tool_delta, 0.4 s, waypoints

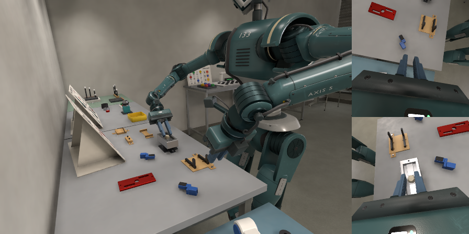R -66 347 907, 32 68 -66, -90 -1 -44, 22. L 89 266 499, -25 82 52, 90 -1 44, 16. Base. Camera 421, -2 28 96, 100 7 0

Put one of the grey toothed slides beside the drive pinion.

R538500506500500500499 L500500500500500500500
